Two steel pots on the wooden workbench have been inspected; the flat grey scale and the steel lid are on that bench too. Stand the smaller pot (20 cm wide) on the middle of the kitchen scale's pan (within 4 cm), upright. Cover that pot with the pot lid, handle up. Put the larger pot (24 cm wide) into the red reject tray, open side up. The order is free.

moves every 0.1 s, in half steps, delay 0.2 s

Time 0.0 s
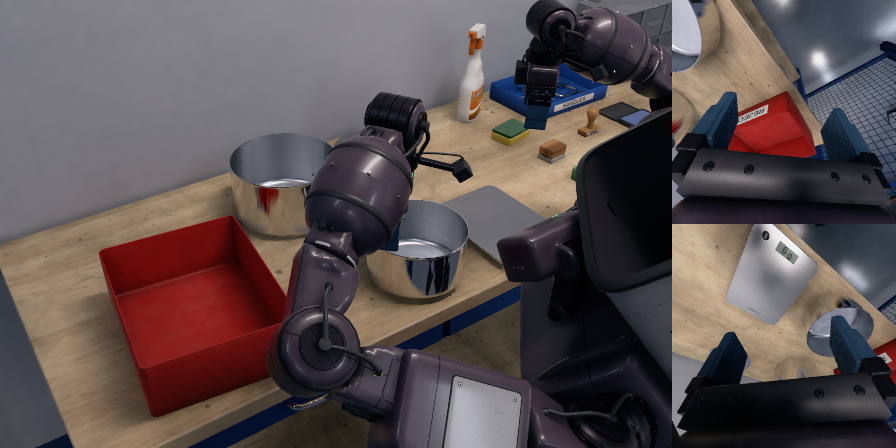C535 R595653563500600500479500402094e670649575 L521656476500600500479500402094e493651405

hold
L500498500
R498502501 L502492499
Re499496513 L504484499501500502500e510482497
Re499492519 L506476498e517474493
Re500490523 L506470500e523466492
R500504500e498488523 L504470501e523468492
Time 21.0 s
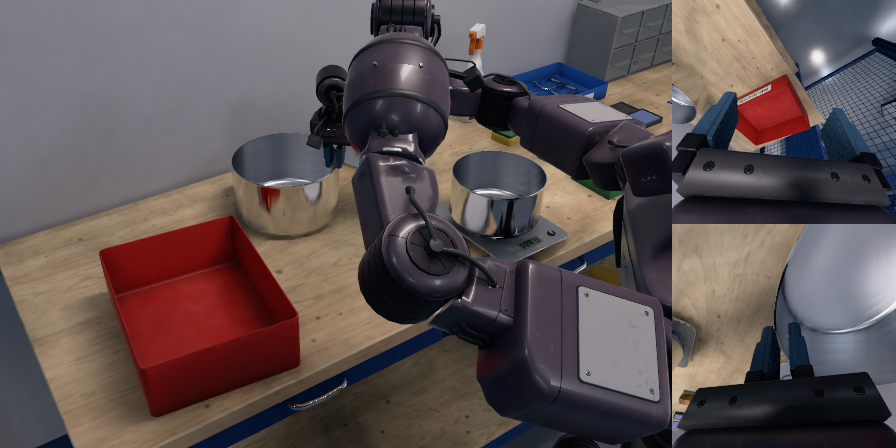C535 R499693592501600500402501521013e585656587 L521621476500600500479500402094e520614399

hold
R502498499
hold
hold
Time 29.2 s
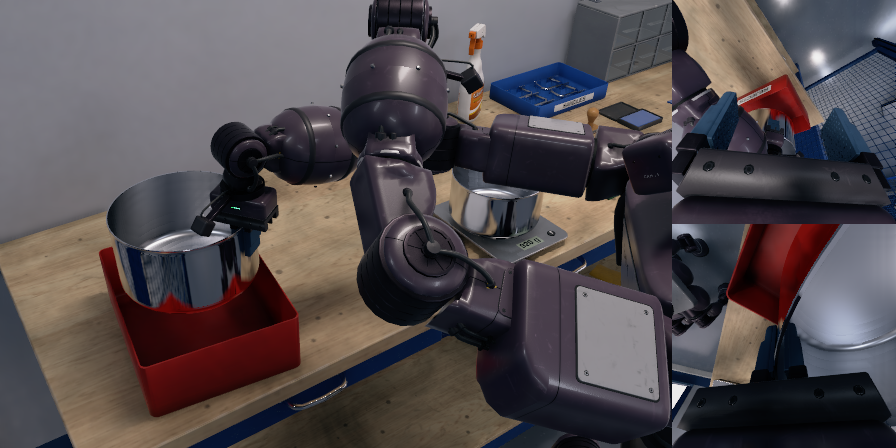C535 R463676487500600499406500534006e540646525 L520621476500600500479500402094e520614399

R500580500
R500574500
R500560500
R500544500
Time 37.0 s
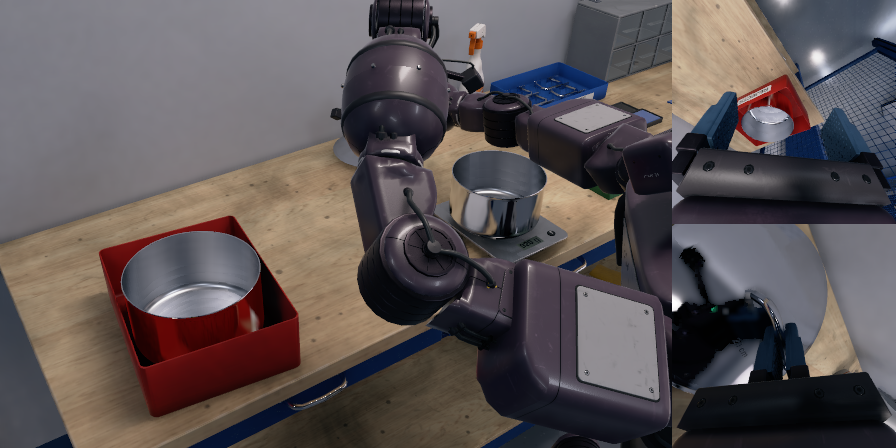C535 R523721670495583556492444583008e590666589 L521621476500600500479500402094e520615399

R499442498
R500456500
R500476500
hold
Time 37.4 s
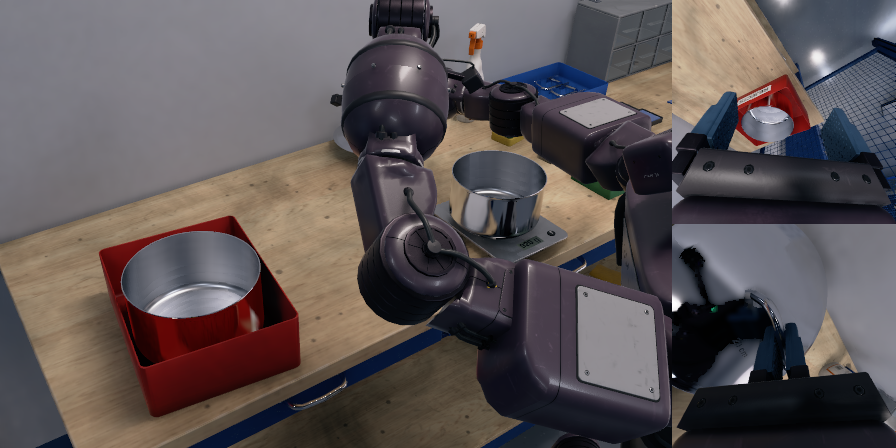C535 R523710670495583556492444583008e593661591 L521621476500600500479500402094e520614399

hold
hold
R512488484501506502500
R526476466501512502500
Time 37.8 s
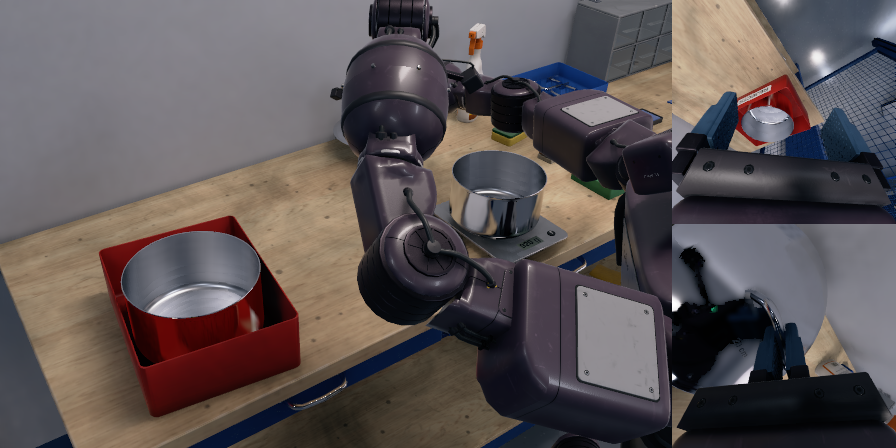C535 R523708670495583556492444583008e593660591 L521621476500600500479500402094e520614399

R543462447500516500500
R552454432498520501500
R558448424498524501500
R564444422498526499500
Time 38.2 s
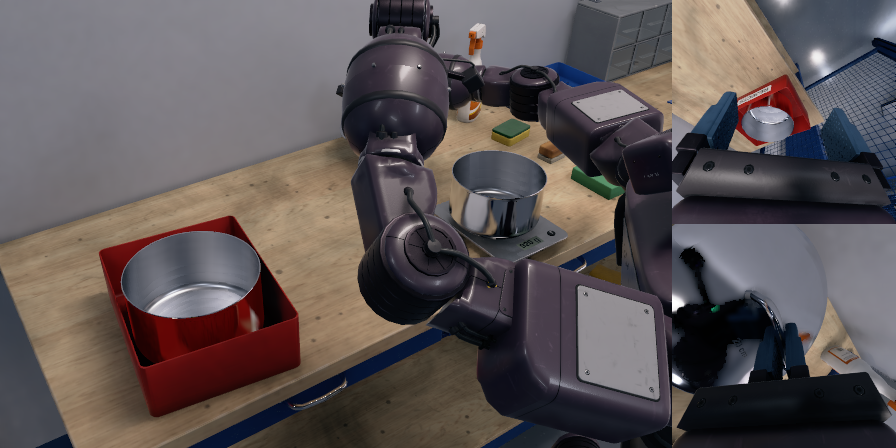C535 R530701661500583556501444583008e607653597 L521621476500600500479500402094e520614399

R566442422499526498500
R567440419499526498500
R567442417500528500500
R566444416498528501500
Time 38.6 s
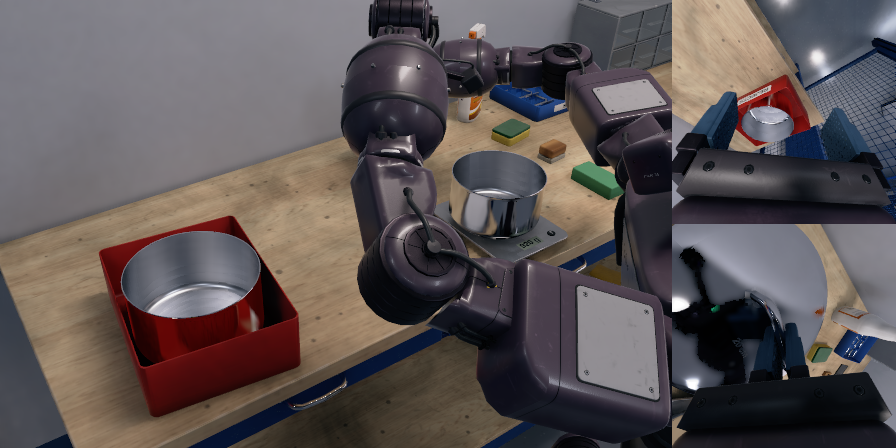C535 R543690645510583555515444581008e622642599 L521621476500600500479500402094e520614399

R569458413498528501500
R572472408499530498500
R574488405499530498500
R573496403499532498500
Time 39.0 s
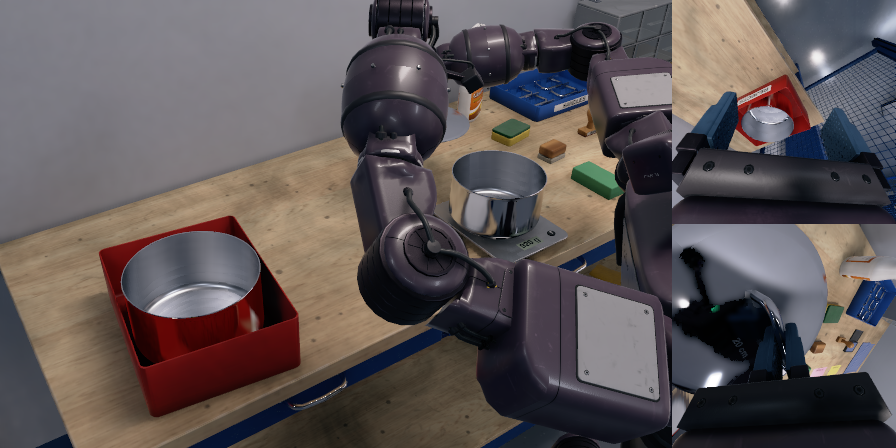C535 R555682630518583553529444578008e631634598 L521621476500600500479500402094e520614399

R574502405498532501500
R574502405498532501500
R575500405498530499500
R574496405499530498500
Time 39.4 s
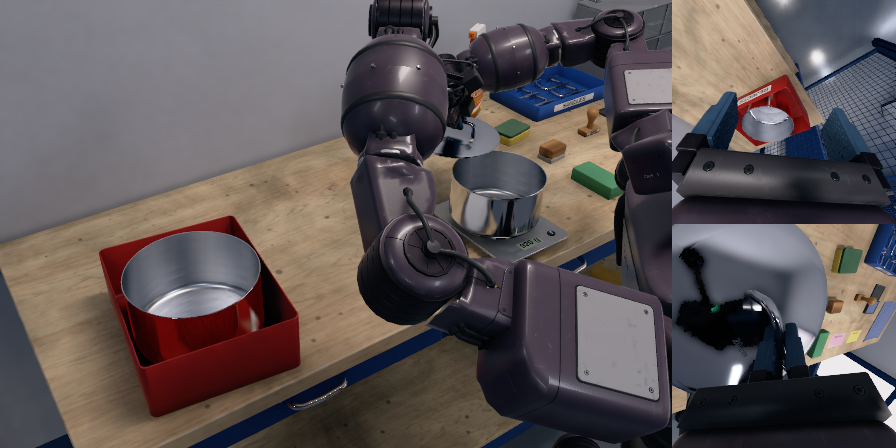C535 R569682611529583547545444570008e639627596 L521621476500600500479500402094e520615399

R568496409499528498500
R562498417500526500500
R547500435500522500500
R532504456498516501500
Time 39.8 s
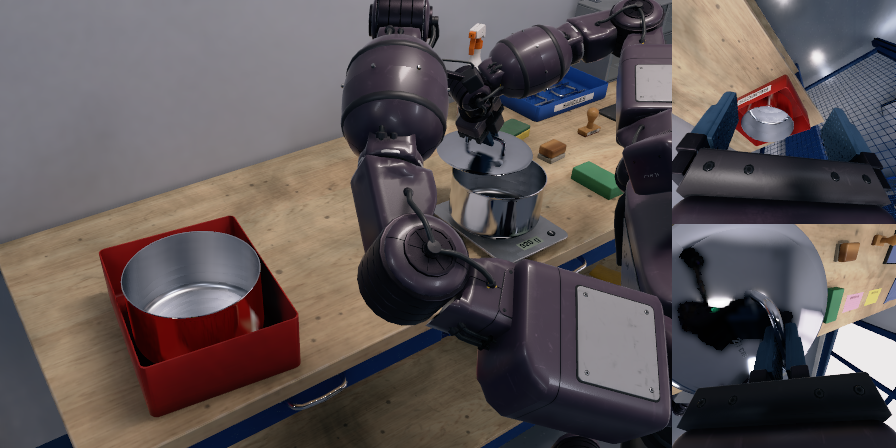C535 R584681592538583541557444560008e646620593 L521621476500600500479500402094e520614399

R516504477498508499500
hold
hold
hold
